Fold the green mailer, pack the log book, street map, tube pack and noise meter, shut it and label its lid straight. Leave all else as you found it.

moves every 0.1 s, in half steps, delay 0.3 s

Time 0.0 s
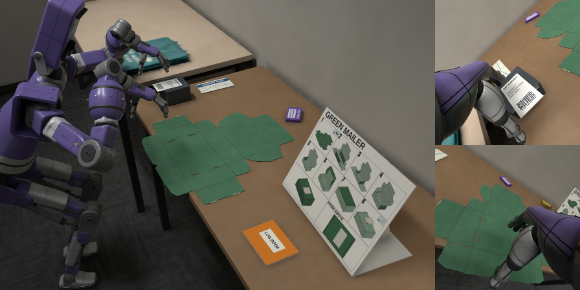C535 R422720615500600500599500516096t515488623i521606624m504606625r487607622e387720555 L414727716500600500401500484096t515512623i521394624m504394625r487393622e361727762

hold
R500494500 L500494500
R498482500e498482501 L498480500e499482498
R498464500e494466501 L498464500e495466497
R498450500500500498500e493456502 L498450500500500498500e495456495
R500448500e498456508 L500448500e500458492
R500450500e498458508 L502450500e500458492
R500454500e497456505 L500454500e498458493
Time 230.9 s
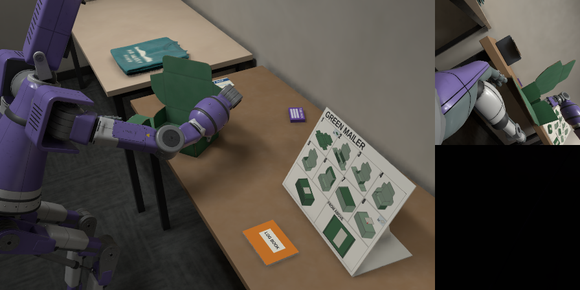C535 R471753619499600499414500552003t514539624i522557625m505557624r487558622e444715560 L366768676572486432432500427096t515512623i521394624m504394625r488393621e276753633

hold
hold
hold
hold
Rt502534482i497477488
hold
hold
hold
hold
hold
hold
Rt504534482r501496499
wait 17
R500502500 L519500482500498500500e502500490
R500506500 L540498464e507504479
Rt505534482r500495498 L552500457500498500500e514508475
L555502460500498500500e520512476
L554498464500498500500e519510480
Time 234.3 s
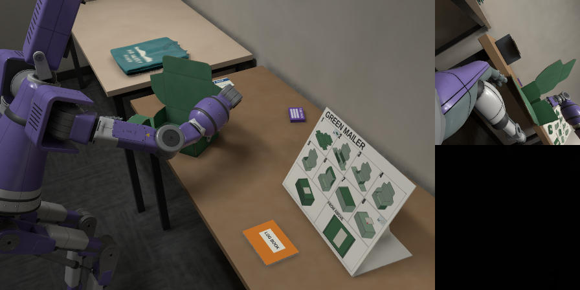C535 R471753619499600499414500551003t514539624i520557625m505557624r487558622e444715560 L368768674573486433432500426096t515512623i521394624m504394625r488393621e276753632

L547494466
L530496479
L510498492
hold
L500500500
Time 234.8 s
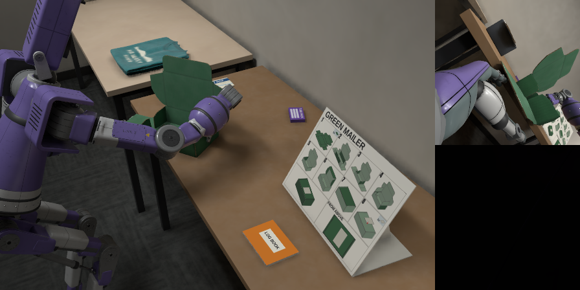C535 R471753619499600499414500551003t514539624i520556625m505557624r487557622e444715560 L381767664574486434433500426096t515512623i521394624m504394625r488393621e281755627

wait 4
L502482500501500502500
L504462501503500503500
L502452499505500503500
L503452497503500505500
L505454495503500505500
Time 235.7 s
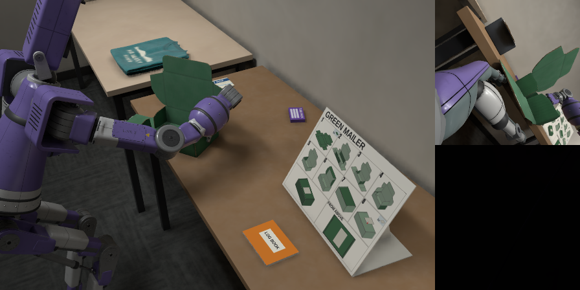C535 R471753619499600499414500551003t514539624i520556625m505557624r487557622e444715560 L382766664574487434433500425096t515512623i521394624m504394625r488393621e281755626

L508456492503500503500
Rt506535481m499493497 L513458491505500503500
L515458491505500503500
L516462494510504502500
L516466494514508501500
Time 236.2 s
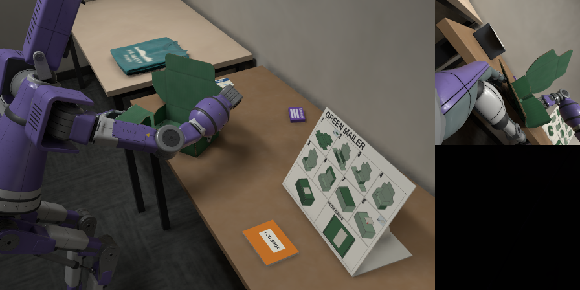C535 R471753619499600499414500551003t514538624i520556625m505557623r487557621e444715560 L383754663574492434433500425096t515512623i521394624m504394625r488393621e275752630

L516470494516510502500
L516470492516512502500e498488551
L518472492518512502500i501501500
Rt506537480i499479489m501495498r501498499 L520476493520514503500
L522478493522514501500
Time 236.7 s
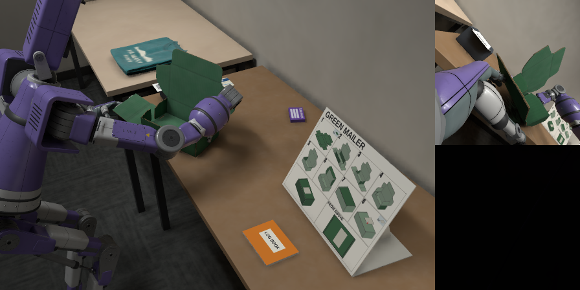C535 R471754619499600499414500552003t514537624i520555624m504556623r487555621e444715560 L387745661571501430430505429096t515512623i521394624m504394625r488393621e272750638

L520478493520512501500
L514484495514508501500
Rt504537481i498480490m500496499r500499500
hold
hold
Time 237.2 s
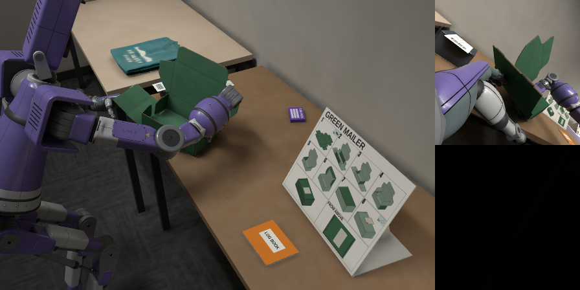C535 R471754619499600499414499552004t515537624i522555624m505556623r488555621e444714560 L392739659563515424422516439096t515512623i521395624m504394625r488393621e275747652

Li501501500
Li501503501
Li501504501
Li501505502
Li501505501
Li501505501
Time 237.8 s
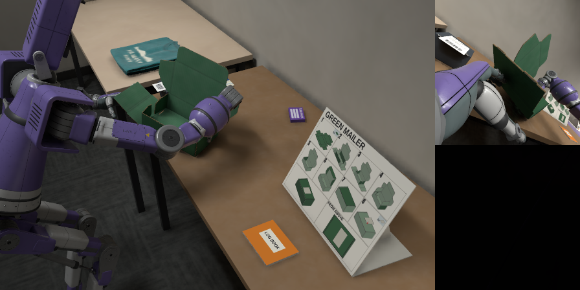C535 R471754619499600500414499552004t514537624i519555624m504556623r487555621e444715560 L392738658562517423421516440096t515512623i521395624m504394625r488393621e275747654

hold
Li501502501
Li501502501
Li501503501
hold
hold
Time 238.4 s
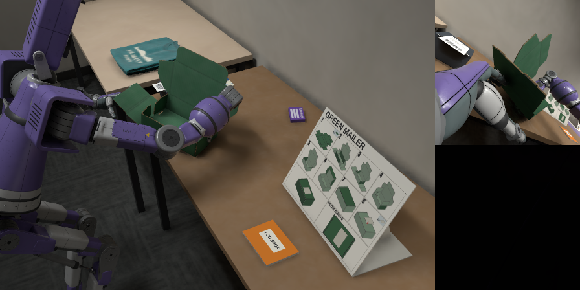C535 R471754619499600500414499551004t514537624i519555624m504556623r487556621e444715560 L392738658562517423421516440096t515512623i521403626m504394625r488393621e275747654

hold
Rt506538480i500479490 Li501500500
hold
Li501499500
hold
Li501498499
Li501497499
hold
Li500500501
hold
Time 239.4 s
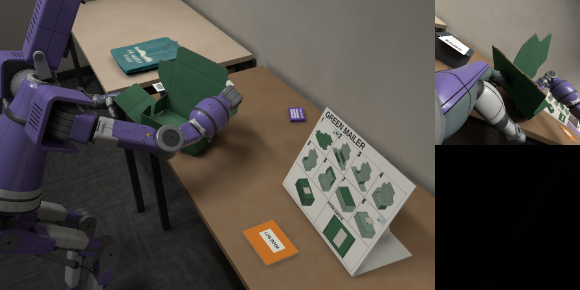C535 R471754619499600500414499552004t515537624i521555624m504556623r487556621e444715560 L392738658562517423421516441096t515512623i521405626m504394625r488393621e275747654

Li500499499
Ri498480490 Li501497499
Li501495498
Li501496499
Ri496481491m500496499 Li501497499
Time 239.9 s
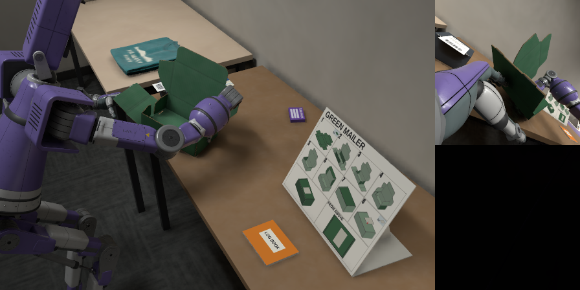C535 R471754619499600500414499552004t515537624i521555624m504556623r487556621e444715560 L392738658562517423421516441096t515512623i520404627m504394625r488393621e275747654

Li501499500
Li501500500
hold
Li501500500
Li501500500
Li501501500
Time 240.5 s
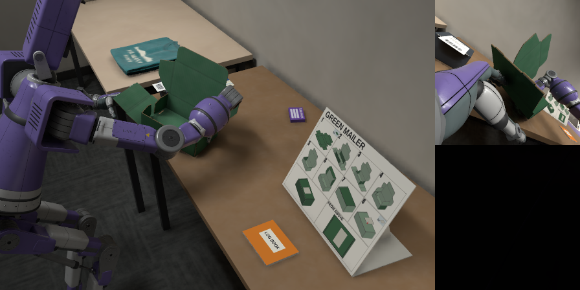C535 R471754620499600500415499552004t517537624i525555624m504556624r487556621e444715560 L392738658562517423421516441096t515512623i521402626m504394625r488393621e275747654

Li501501501
Li501501501
Li501500500
Li501497499
hold
hold
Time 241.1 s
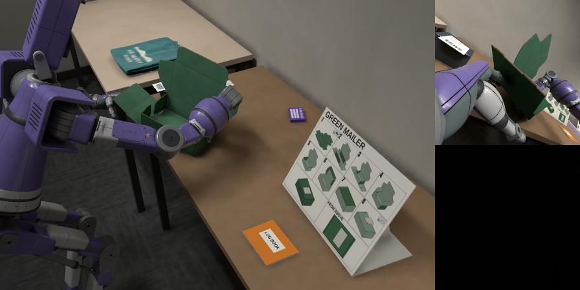C535 R471754619499600500415499552004t517537624i525555624m504556624r487556621e444715560 L392738658562517423421516441096t515512623i521405627m504394625r488393621e275747654

Rt502538480r500497499
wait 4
Rt502538479i494480490
Li500498499
hold
Li500497499
hold
Li501499500
hold
Li501501501
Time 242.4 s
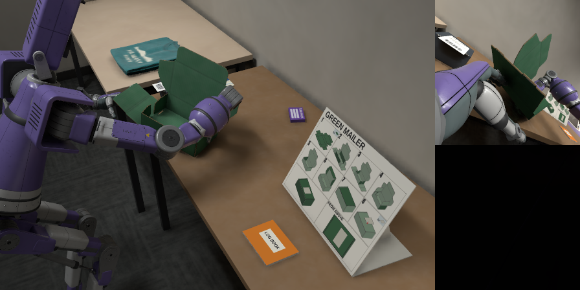C535 R471754619499600500414499552004t516537624i523556624m504556624r487556621e444715560 L392738658562517423421516441096t515512623i520403626m504394625r488393621e275747654

Li501502501
Li501502501
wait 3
Li501499499
hold
Li501498499
Li501501501
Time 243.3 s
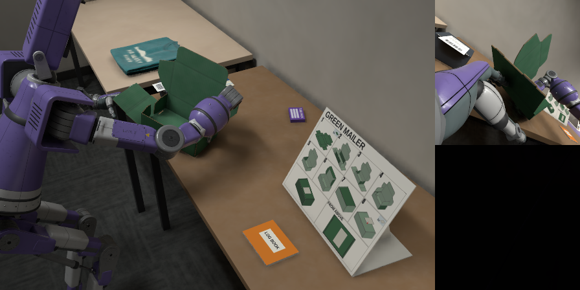C535 R471754619499600500414499552004t516537624i523556624m504556624r487556621e444715560 L392738658562517423421516441096t515512623i521404627m504394625r488393621e275747654

hold
Li501502501
Rt502538479i497479489m500495498r501496499 Li501499499
Li501497499
hold
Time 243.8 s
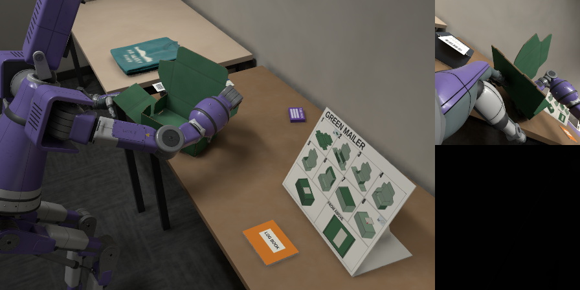C535 R471754619499600500414499552004t516537624i523556624m504556624r487556621e444715560 L392738658562517423421516441096t515512623i521404627m504394625r488393621e275747654

Ri500480491
hold
hold
hold
hold
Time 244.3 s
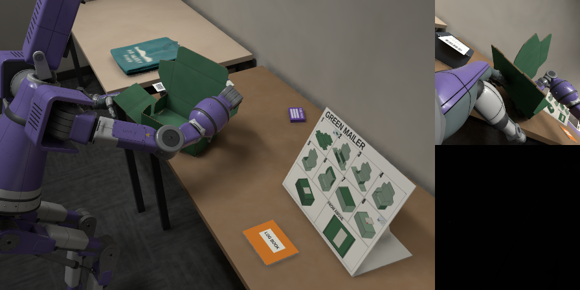C535 R471754619499600500414499551004t514537624i520556624m504557624r487556622e444715560 L392738658562517423421516441096t515512623i521403626m504394625r488393621e275747654

Li500501500
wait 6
Li501501500
hold
Li501501501
Li501501501
Li501502501
Li501501500
Li501500500
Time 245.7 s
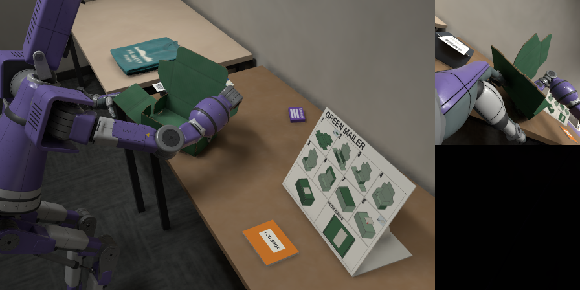C535 R471754619499600499414499552004t514537624i521556624m504557624r487556622e444715560 L392738658562517423421516441096t515512623i520405627m504394625r488393621e275747654

Li501499499
Li501498500
Li501499500
hold
Li501498499
Li501497499
hold
Li501500500
hold
Rt505538479m501494498r501495498 Li500501501
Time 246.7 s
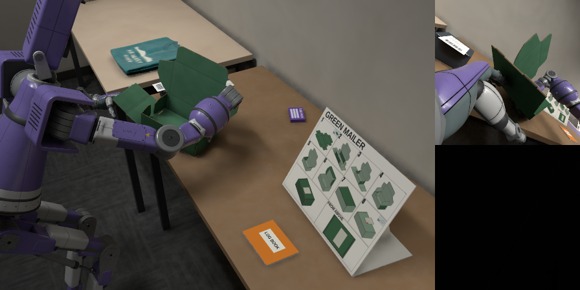C535 R471754619499600500414499551004t514537624i521556624m504557624r487556622e444715560 L392738658562517423421516441096t515512623i521405626m504394625r488393621e275747654

hold
Li500499500
Li501497499
hold
L498498500i501496499
R498504500497500497500 L482494506
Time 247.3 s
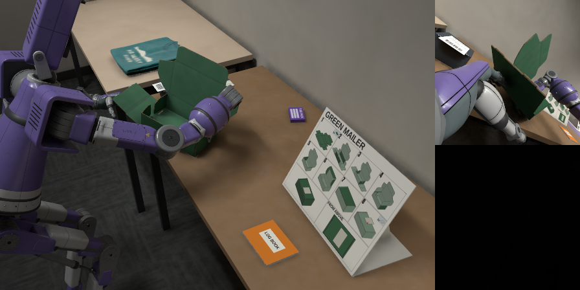C535 R471754619499600500414499552004t515537624i521556624m505557624r488556622e444715560 L392738658562517423421516441096t515512623i521405627m504394625r488393621e275747654

R498502500495500495500 L467492510
R496502501494500492500 L458492512
R496502501494500490500 L461494509
R496502501493500488500 L468496504
R496504501491500485500 L479500501
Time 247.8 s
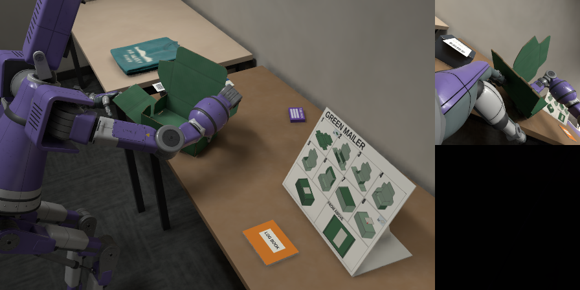C535 R470754619500600498414501551004t515537624i521556624m505557624r488556622e444715560 L388737660562517423421516440096t515512623i521401626m504394625r488393621e272745653

R495504503490500483500 L490504498
R495504503490500483500 L504506493
R495504503490500483500 L515508489i501500500
R495506503489500485500 L524508485
R495506503489500485500 L529502482
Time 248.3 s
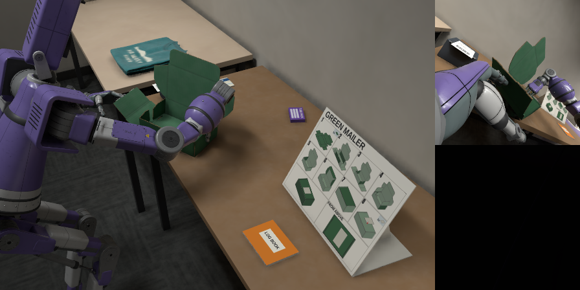C535 R469754620511599492415514551004t515537624i521556624m505557624r488556622e444715558 L381737660562517423421516441096t515512623i521401626m504394625r488393621e268743649

R497506503491500487500 L531498481i500501500
L521496489
L507498496
hold
hold
